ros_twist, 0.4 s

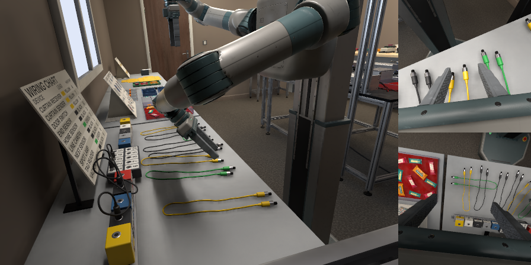R 407 -420 432, 0 0 -100, 0 100 0, 128. L 374 56 49, -62 19 -76, 30 96 0, 63. Base. Camera 624 841 447, -22 -90 -36, -96 26 -6

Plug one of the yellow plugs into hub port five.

right_twist: {linear: {x: 0.000, y: 0.000, z: 0.000}, angular: {x: 0.00, y: 0.00, z: 0.00}}
right_gripper: {position: 0.128}
left_twist: {linear: {x: 0.001, y: 0.000, z: -0.062}, angular: {x: -0.01, y: 0.00, z: 0.01}}
left_gripper: {position: 0.024}
cmd_vel: {linear: {x: 0.000, y: 0.000}, angular: {z: 0.000}}
